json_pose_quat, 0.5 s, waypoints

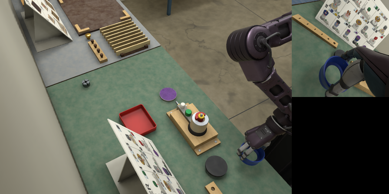R 369 -2 87, 0 3 -100, 99 -17 -1, 73, tips 12 -6 104, 19 80 106, 5 78 105, -9 36 46, -18 35 42. Base. Camera 873 152 861, -31 -54 -78, -87 50 0
{"arm": {"position": [0.369, -0.002, 0.087], "rotation": [0.011, -0.764, -0.645, -0.008], "gripper": 0.073, "thumb": [0.012, -0.006, 0.104], "index": [0.019, 0.080, 0.106], "middle": [0.005, 0.078, 0.105], "ring": [-0.009, 0.036, 0.046], "little": [-0.018, 0.035, 0.042]}, "base": [0.000, 0.000, 0.000]}

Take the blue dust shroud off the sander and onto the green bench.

{"arm": {"position": [0.369, 0.000, 0.032], "rotation": [0.014, -0.791, -0.611, -0.009], "gripper": 0.058, "thumb": [0.013, 0.025, 0.107], "index": [0.019, 0.069, 0.108], "middle": [0.005, 0.059, 0.102]}}
